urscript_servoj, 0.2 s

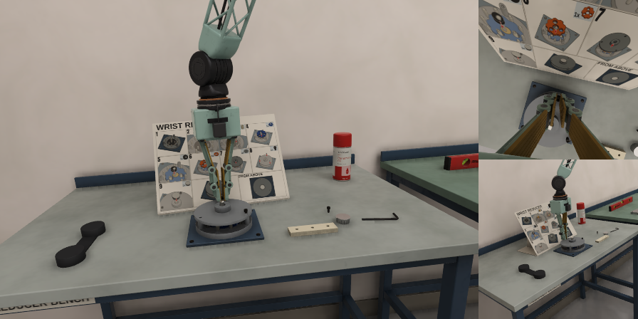R joints 47 42 105 -1 32 -145, 547 -559 77, 0 -1 -100, -99 -16 0, 8. Torso joints 153. Base. Camera 548 222 367, -7 -97 -25, -99 9 -6
servoj([0.8212, 0.7293, 1.8386, -0.0132, 0.5662, -2.5389])
rq_move(243)
set_torso([0.153])
set_base([0.000, 0.000, 0.0000])

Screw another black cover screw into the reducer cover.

servoj([0.8230, 0.7321, 1.8334, -0.0041, 0.5761, -2.2080])
rq_move(255)
